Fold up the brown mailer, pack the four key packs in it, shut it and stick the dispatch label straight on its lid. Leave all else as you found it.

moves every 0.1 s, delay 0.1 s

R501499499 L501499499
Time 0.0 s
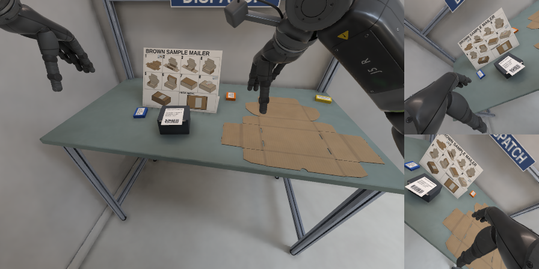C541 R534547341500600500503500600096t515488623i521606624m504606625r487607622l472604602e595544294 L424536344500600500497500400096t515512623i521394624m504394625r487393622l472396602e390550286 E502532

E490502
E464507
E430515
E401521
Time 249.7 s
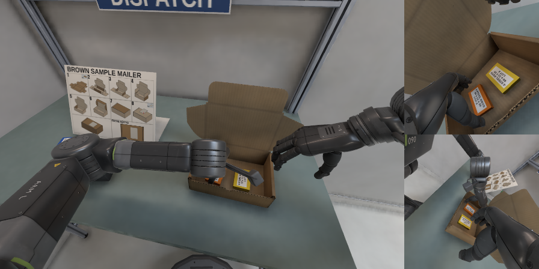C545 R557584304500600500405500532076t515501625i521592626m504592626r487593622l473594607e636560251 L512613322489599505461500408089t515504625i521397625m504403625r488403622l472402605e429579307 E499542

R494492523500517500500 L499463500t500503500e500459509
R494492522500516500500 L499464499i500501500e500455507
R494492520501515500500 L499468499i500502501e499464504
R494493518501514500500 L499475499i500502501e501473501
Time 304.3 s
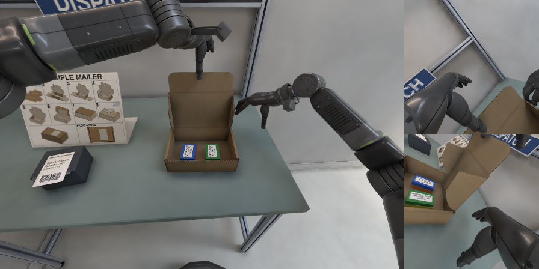C544 R547599375486598510418482555096t515488623i521605624m504607625r488607622l472605602e609578293 L502547381514590541471544415096t515512623i521396625m504394625r487393622l472396602e421524297 E496540

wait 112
L499500498
L499508495501500500500
L498518493502500500500
L498526491503499499500
L498530491503499498500t500493502i500503501m500503500r500503500l500502501
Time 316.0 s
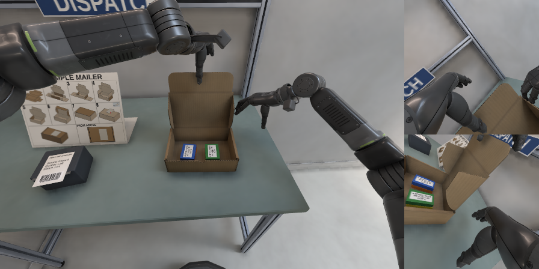C544 R547599375486598510418482555096t515488623i521605624m504607625r488607622l472605602e609578293 L502552379514589543471546416096t515512623i521396625m504394625r487393622l472396602e418527298 E496540

L499533493503500498500i500505501m500505500r500505500l500504502e492519504
L499533496504500499500t500492501i500507500m500508500r500507500l500505503e494519504
L499526498504500499500t500490500i500508499m500511500r500510500l500506503e496518504
L500516500505500498500t500488500i500507499m500512500r500512500l500506503e498516504
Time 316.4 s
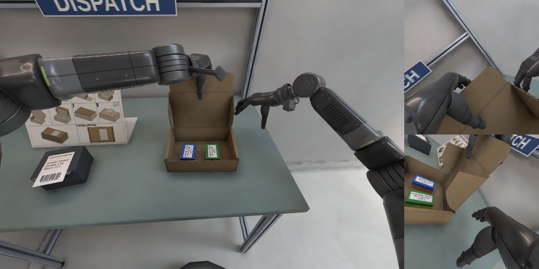C544 R547599375486598510418482555096t515488623i521605624m504607625r488607622l472605602e609578293 L502567377516586548472551418086t515504624i521404627m504401625r487400622l472401605e415536299 E496540

L500509500506500498500t500489500i500509499m500512500r500512500l500508503
L501505498508500497500t500495500i500503500m500502500r500507500l500508503
L501503497511500496500t501493500i500502500m500499500
L501502497512500495500r500501500
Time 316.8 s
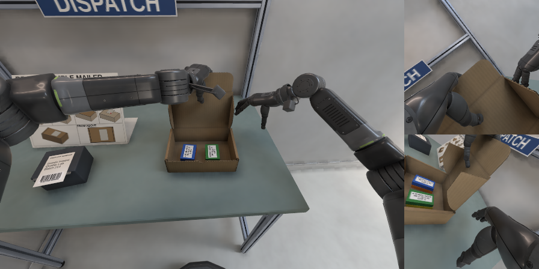C544 R547600375486598510418482555096t515488623i521605624m504607625r488607622l472605602e609578293 L503569378518581555474558423068t514495624i521412625m504413625r487413622l472409609e414540300 E496540

L501503495512500496500t502490500i500504500m500503500r500504500l501504500
L502504490510500496500t501493500i500503500m500502500r500503500l500501500
R499498499 L501508483506500496500t501498500i500500501m500501500r500499500e496514500
L500513479503500497500t500501500i500499500m500499500r500498500
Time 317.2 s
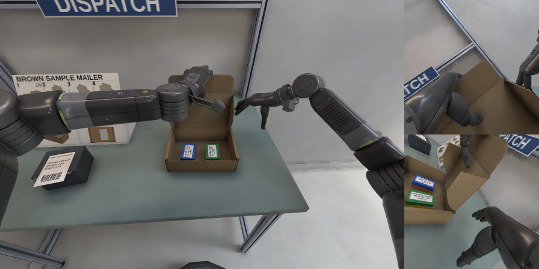C544 R547600375486598510418482555096t515488623i521605624m504607625r488607622l472605602e609578294 L503568376521571567476570433065t514494624i521414625m504413625r487416622l472414610e412547301 E496540

L500521480503500497500i500498500m500498500r500498500l500499500
L501527484505500496500t499504500i500498500m500497500r500498500l501500500
L501530491508500495500t500504500i500497500m500497500r500497500l501499500
L501525496511501494500t500506500i500494500m500494500r500494500l501496499
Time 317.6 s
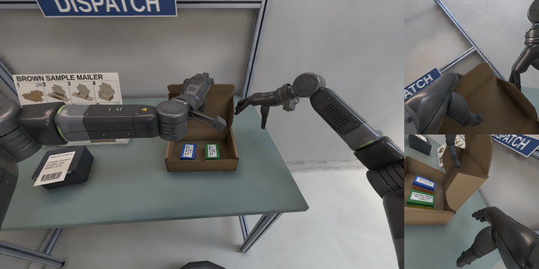C544 R547599375486598510418482555096t515488623i521605624m504607625r488607622l472605602e609578294 L504573368522567571478574437069t514495624i521411626m504411625r487414622l471412609e410551301 E496540

L501522499512501494500t501510500i500492500m500490500r500487500l501489496e501533499
L502521500513501494500t501513499i501489498m500485500r500483500l501487494e504531499
L502518503512501494500t501511499i502492499m500489500r500487499l501491496
L501513504510501495500m500492499r500493500l500493496
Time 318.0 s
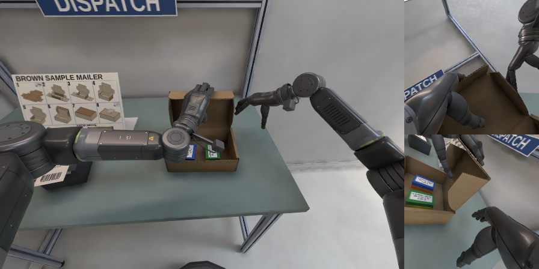C544 R547599375486598510418482555096t515488623i521605624m504607625r488607622l472605602e609578294 L505581368527549583484587454096t515509624i520392623m504395625r487396622l472401605e411567300 E496540

L500497501i502502501m500499500r500498500l500497498
L500480498500500500500i501505501m500502500l499497498
L499464496497500501500i500505502l500499499e497474502
L499455495496500501500m500502500e497466502
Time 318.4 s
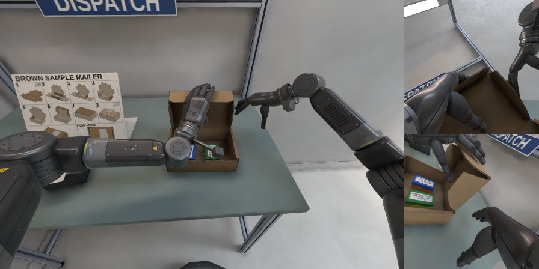C544 R547600375486598510418483555096t515488623i521605624m504607625r488607622l472605602e609578293 L505579368528543586486590459096t515512623i522392623m504392625r487393622l472396602e411568299 E496540

L498449494496500501500e496463500
L498449492495500501500e496462498
L499454485492500502500e496459496
L500463479489500504500
